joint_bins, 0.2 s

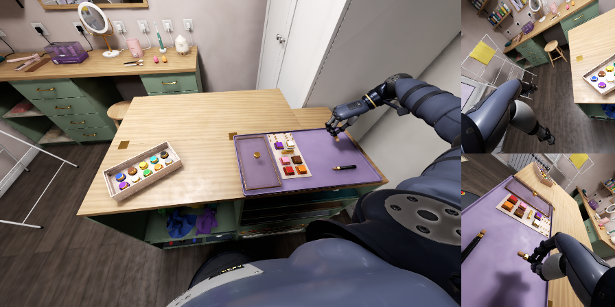R joints 64 85 -73 58 130 -85 -97, 404 -616 75, -1 0 -100, 43 90 0, 7, tips 15 37 124, 24 58 125, 6 59 125, -10 41 57, -22 41 52. L joints 85 96 -47 126 87 -94 44, 381 421 309, 0 0 -100, -97 -26 0, 96, tips 15 12 123, 21 -106 124, 4 -106 125, -13 -107 122, -28 -104 102. Torso joints 687. Camera 120 -29 533, 58 -23 -78, -37 -93 0

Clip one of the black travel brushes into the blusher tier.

125 141 128 158 131 158 164 0 128 128 128 128 128 128 128 128 128 128 128 128 128 128 128 128 128 128 128 128 128 128 255 128 128 128 128 128 128 128 128 128 128 128 128 128 128 128 128
